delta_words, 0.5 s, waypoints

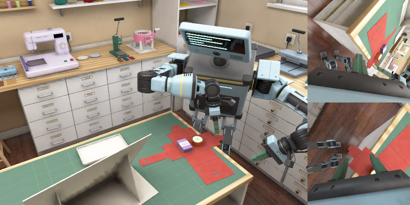R 302 730 976, 18 97 -16, -17 -12 -98, 65. L 426 751 784, -66 71 24, -67 -70 24, 0. Base. Camera 798, 0 51 86, 100 1 0

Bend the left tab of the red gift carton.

R right 23 down 39 away 10 tipaway 6 ccw 33 tipleft 12 B500500500
